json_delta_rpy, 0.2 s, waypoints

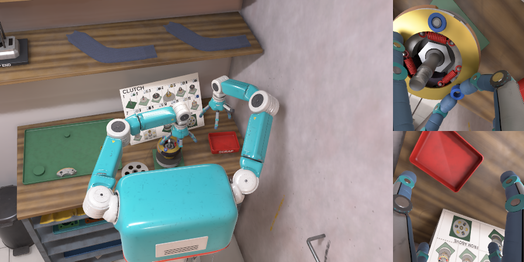R 539 -297 192, 0 1 -100, 19 98 1, 126, tips 0 -73 123, 72 0 123, 0 72 123, -72 0 123. L 433 -95 149, 0 0 -100, 100 -3 0, 11, tips 0 12 111, 85 0 117, 0 -12 111, -82 0 119. Base. Camera -672 176 1555, 63 -20 -75, -21 -97 9

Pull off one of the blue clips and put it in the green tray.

{"right": {"position": {"x": 0.3, "y": 0.0, "z": -0.3}, "index": {"index_x": -0.1, "index_y": 0.0, "index_z": 0.0}, "ring": {"ring_x": 0.1, "ring_y": 0.0, "ring_z": 0.0}}, "left": {"position": {"x": 0.6, "y": 0.9, "z": 5.5}, "rotation": {"roll": -0.1, "pitch": 0.0, "yaw": 0.0}, "grip": 0.00, "thumb": {"thumb_x": 0.0, "thumb_y": -18.0, "thumb_z": -17.0}, "index": {"index_x": -5.0, "index_y": 0.0, "index_z": 3.0}, "middle": {"middle_x": 0.0, "middle_y": 26.1, "middle_z": -27.3}, "ring": {"ring_x": 5.0, "ring_y": 0.0, "ring_z": 3.0}}, "base": {"forward": -0.1, "left": 0.0, "turn_left": 0.0}}
